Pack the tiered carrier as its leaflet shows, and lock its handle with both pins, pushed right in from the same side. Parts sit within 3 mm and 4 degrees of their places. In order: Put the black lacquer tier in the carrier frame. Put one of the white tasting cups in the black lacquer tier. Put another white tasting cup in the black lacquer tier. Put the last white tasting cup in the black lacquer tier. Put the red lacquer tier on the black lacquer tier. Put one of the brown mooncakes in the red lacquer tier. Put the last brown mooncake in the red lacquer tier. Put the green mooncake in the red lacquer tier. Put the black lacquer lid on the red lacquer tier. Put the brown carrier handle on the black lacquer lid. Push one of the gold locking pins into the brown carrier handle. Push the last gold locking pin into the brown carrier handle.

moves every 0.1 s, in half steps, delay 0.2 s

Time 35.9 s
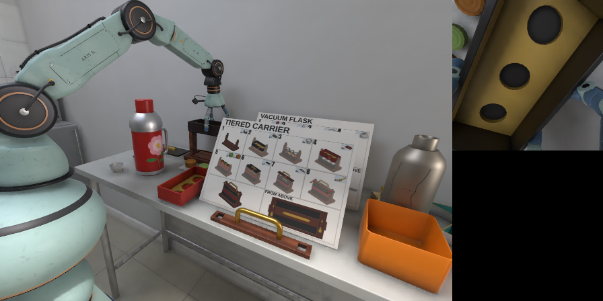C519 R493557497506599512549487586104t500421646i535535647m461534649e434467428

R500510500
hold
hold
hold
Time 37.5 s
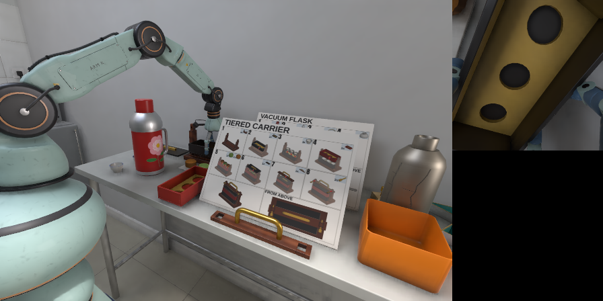C519 R493584497506599512549487586104t500421646i534535647m461534649e438478434

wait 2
R500500500
R500504500
R502508501499500502500
R502510501
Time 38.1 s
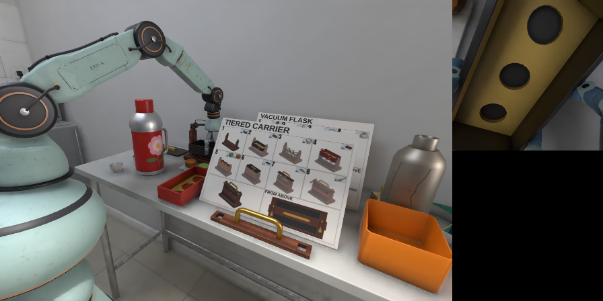C519 R493584497506599512549487586104t500421646i534535647m461534649e438478434

R500510500
R498510499
R498508499
hold
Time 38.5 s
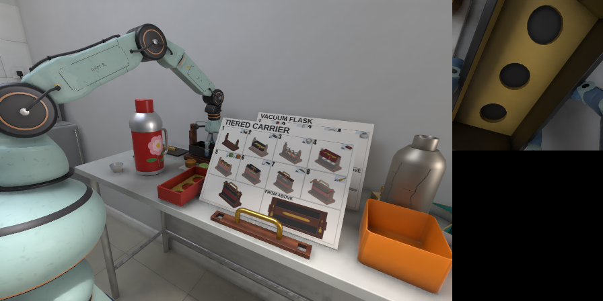C519 R493587497505599511549488586104t500421646i534535647m461534649e439480435

hold
R500498500
hold
hold
hold
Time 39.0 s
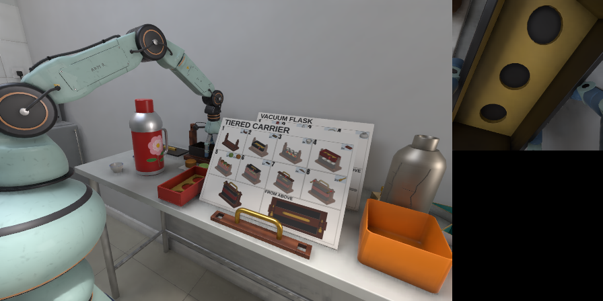C519 R493587497506599511549487586104t500421646i534535647m461534649e439480435

R500502500500500500500t500525506i486483497m511488500
Rt500514504i500491502m497496501
R500502500t500500501i523505502m478507499
R500504500t500493498i536510498m467511495
Rt500493498i538511495m466511492
Rt500494498i531510491m474504492
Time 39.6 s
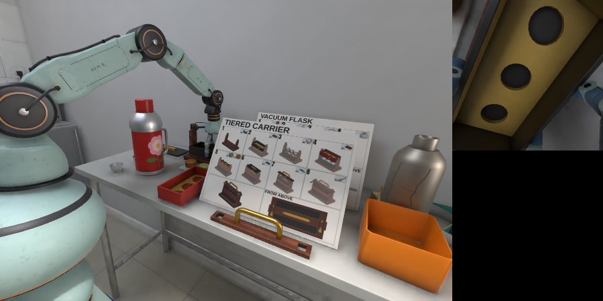C519 R493587497506599511549487586117t500420646i543538649m452539650e439480435

Ri514500496m490499497
Ri503496500m498497501
Ri497495502m503498502
Rt500502501i496498502
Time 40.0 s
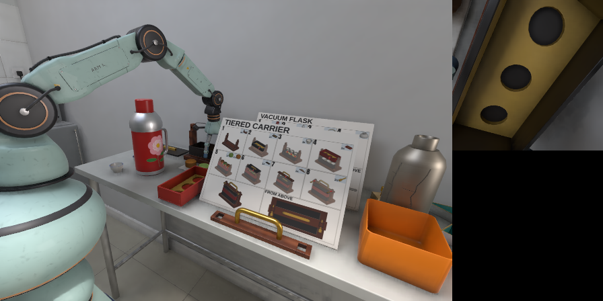C519 R493588497506599511549487586142t500413644i578546642m422545643e439480435

Rt500502501
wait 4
R500498500
R500490500
R500466500
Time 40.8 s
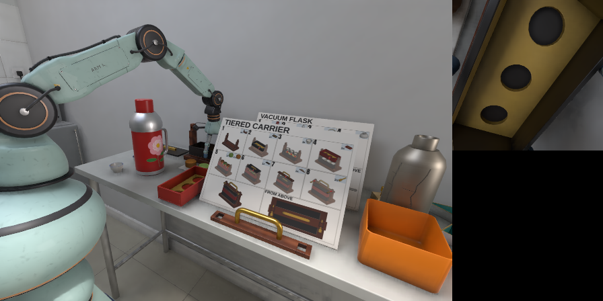C519 R493587497506599511549487586142t500414645i574543645m425543645e439480435

R498438499
R495408501498496499500
R483394502498492499500t500508502i491495502m510494502
R460388505498488499500t500511502i489493502m512493502
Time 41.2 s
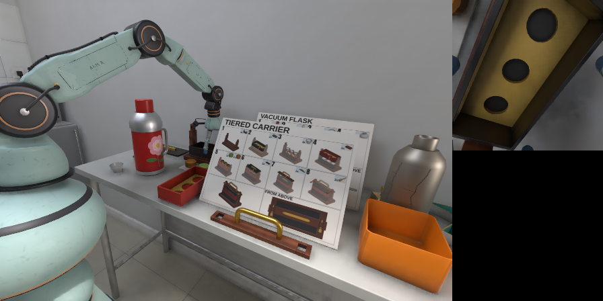C519 R493580497506599511549487586142t500414645i574543645m425543645e438476433

R441390505498484499500i491495502
R432396507498482496500t500506500i489493500m511494500
R426396508498480496500t500507500i490494500m510494500
R423398509497478498500t500508500i490494500m510494500
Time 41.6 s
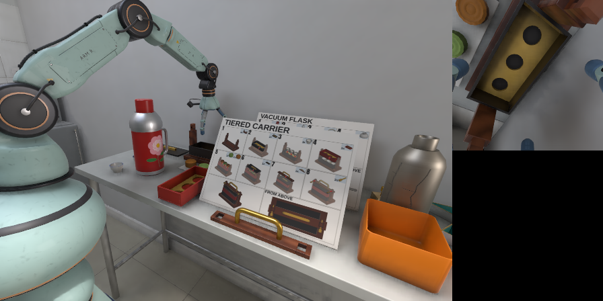C519 R485557498506599511542487590133t500424647i565537647m436537647e430464428

R423400506497476498500t500508500i490494500m510494500
R419406500495474497500t500508500i490494500m511494500
R412412493495474497500t500507500i490494500m510494500
R404420482497472498500t500508500i490494500m509495500
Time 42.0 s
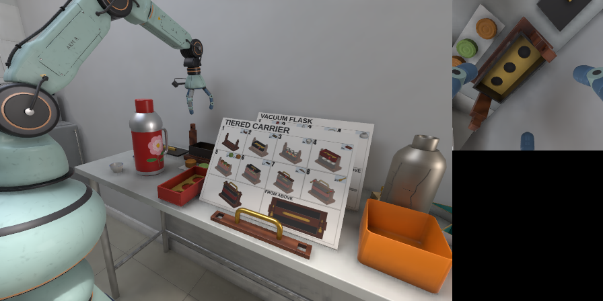C519 R469535500508599511526488596110t500433647i553531647m447530647e417452422

R398434469497472498500t500509500i496498500m504498500
R393450457495470497500t500509500i496498500m504498500
R394466448495470497500t500509500
R393480441495470497500t500499500
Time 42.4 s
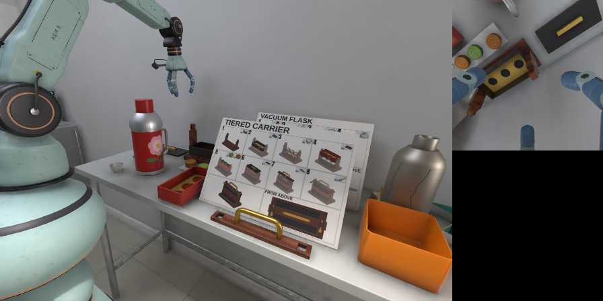C519 R449517496509599510505489599087t500443647i542524647m458524647e405442412

R395492435494470499500t500505499i488493498m511494498
R395498430494470499500t500501500i499499500m501499500
R396504428495470497500t500511499i489494498m511494498
R395510430495470497500t500503500i505503501m495503501
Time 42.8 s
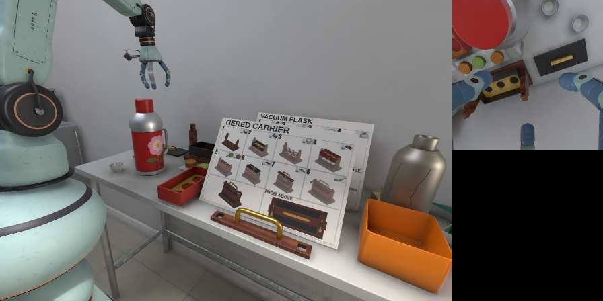C519 R425512483510599509482493598078t500448647i539523646m461522646e394434395

R398522432494470499500t500502500
R405542436494472499500
R416568445494472499500
R436594459496472500500
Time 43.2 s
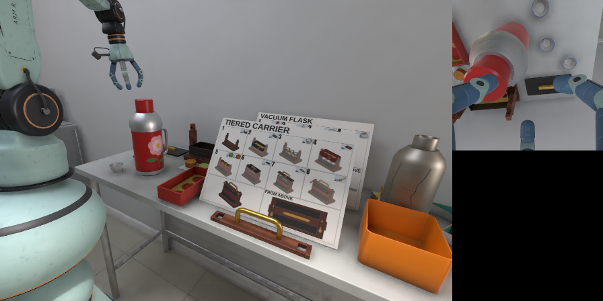C519 R403514468511599508461497592071t500455646i537521646m463521646e388431378

R456612472496474500500
R476622486496476500500
R489626496496476500500
R496626500496478500500
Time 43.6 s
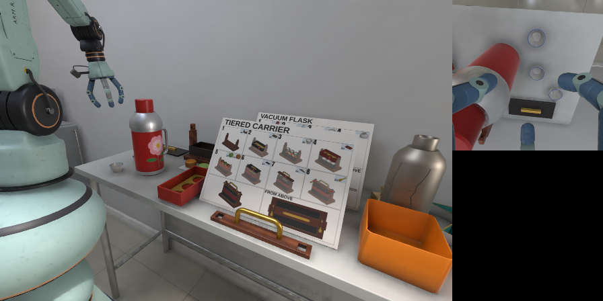C519 R389533458512599507443501582076t500454646i540523647m460523647e388431376

R498626499498480499500
R500622500498484499500
R500610500498488499500
R499592502500492500500
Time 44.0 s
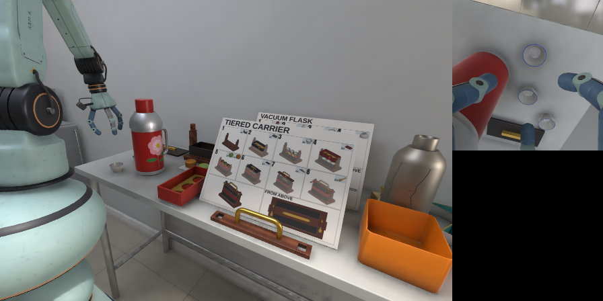C519 R387560457512599506430504572076t500454646i540523647m460523647e387434395

R500562500502496501500
R501528498502498501500
R501508498
hold
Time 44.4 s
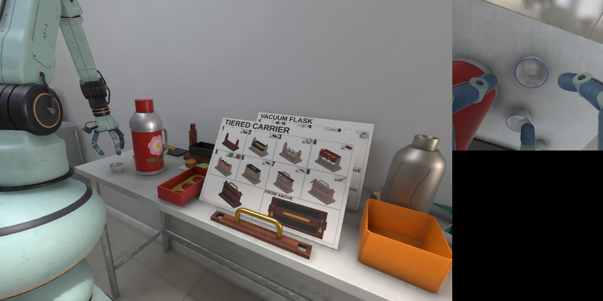C519 R387580457512599506426505567076t500454646i540523647m460523647e385440413

hold
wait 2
R502500501
R503500502
hold
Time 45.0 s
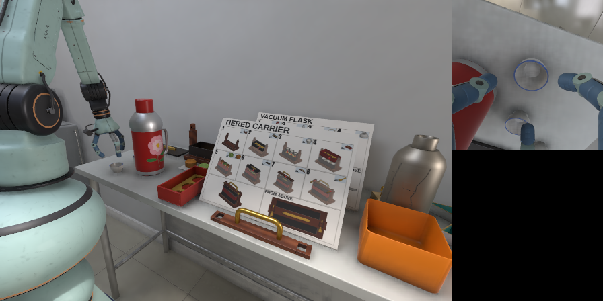C519 R387581457512599506426505567076t500454646i540523647m460523647e385441413

hold
hold
R497532498
R497562498t500505500i496497500m504497500
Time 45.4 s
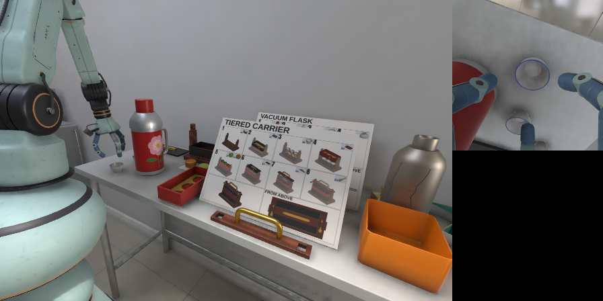C519 R388581457512599506426505567076t500454646i540523647m460523647e385441414

R497568501
R499558502t500505500i496497500m504497500
R498532499500500500500t500501500i498499500m502499500
R498510499t500505500i494497499m506497499
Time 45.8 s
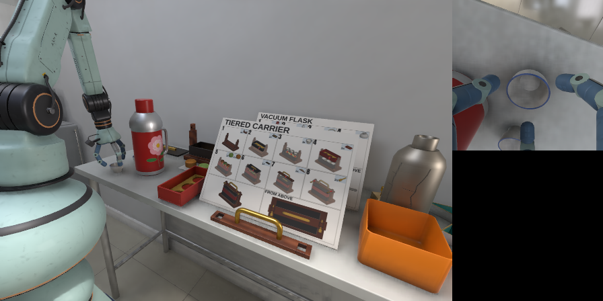C519 R387593457512599506426505567068t500458646i537521647m463521647e384447424

Rt500501500i499500500m501500500
Rt500504499i495497499m505497499
Rt500504500i496498500m504498500
hold
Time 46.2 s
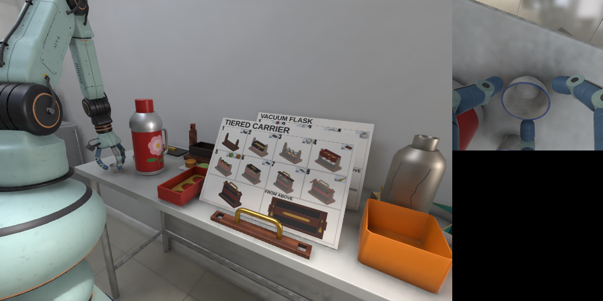C519 R387595457512599506426505567061t500461646i533519646m467519646e384450428

Rt500504500i496498500m504498500
Rt500504500i496498500m504498500
Rt500505500i496498500
Ri496498500m504498500
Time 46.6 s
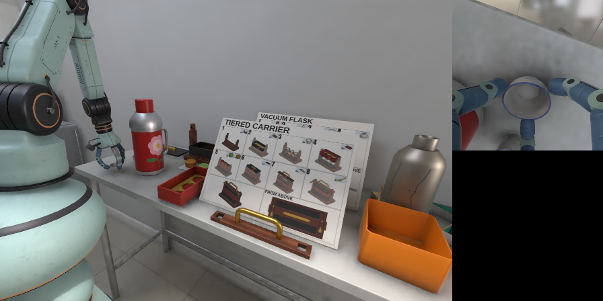C519 R387595457512599506426505567052t500466646i529517646m471517646e384450428

Rt500501499i498499499m502498499
Rt500504499i494496498m507496498
Rt500508497i489494496m511493496
hold
hold
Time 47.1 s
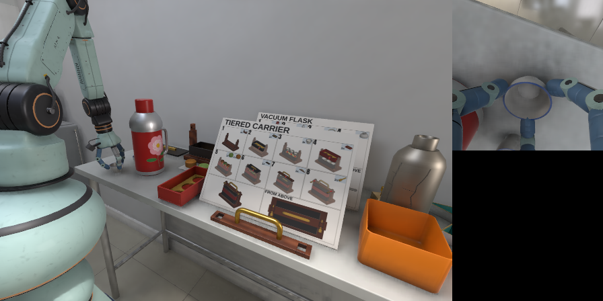C519 R387595457512599506426505567048t500467646i527516646m473516646e384450428

R500478500501498498500
R500454500503496495500
R499424497507494488500
R499400497510494483500
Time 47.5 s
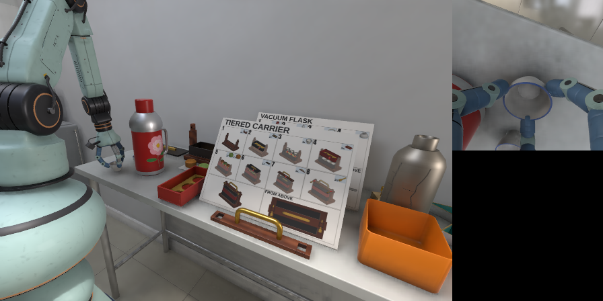C519 R387592457513599507425505566046t500468646i527516646m473516646e384448426

R499384497513496482500
R498378499513498482500
R498376499510500483500
R498374499509502484500
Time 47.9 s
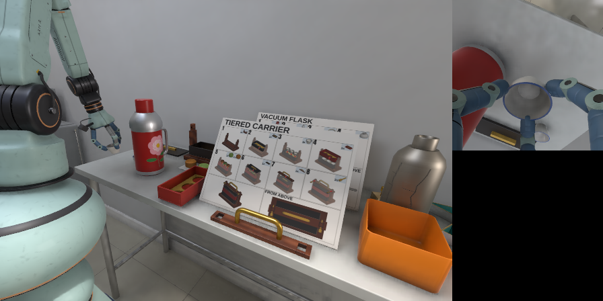C519 R387570457524596515423509564046t500468646i527516646m473516646e383437405

R500374500507506488500
R500374500506510490500
R502376501504512493500
R503374502502516497500
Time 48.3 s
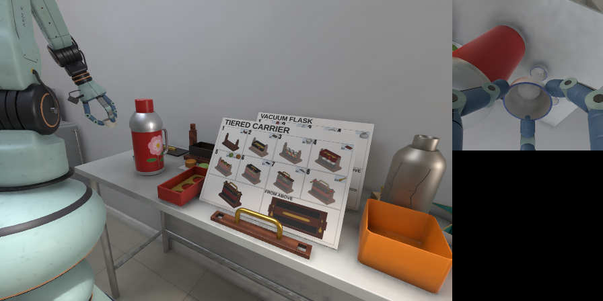C519 R387543457534592521426512566046t500468646i527516646m473516646e388431381

R516376505500522500500
R532380509498526503500
R555394518495534504500
R575410522495540504500
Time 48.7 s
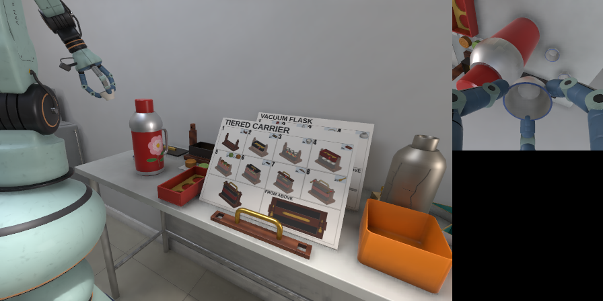C519 R390516457537591518435511575046t500468646i527515646m473516646e392431368

R591434527494542506500
R601456528494542506500
R608478530496538507500
R610492529499536506500
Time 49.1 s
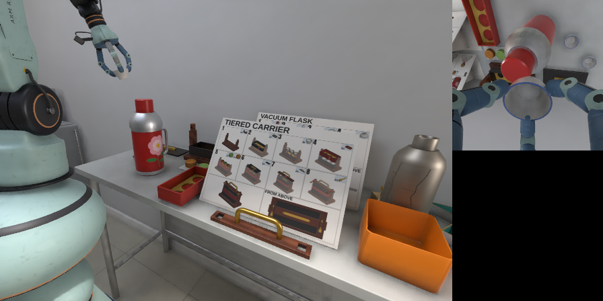C519 R406498461535594504458512590046t500468646i527515646m473516646e389431371

R613504528499534506500
R612514530499530506500
R612526530499526506500
R614538531500524507500
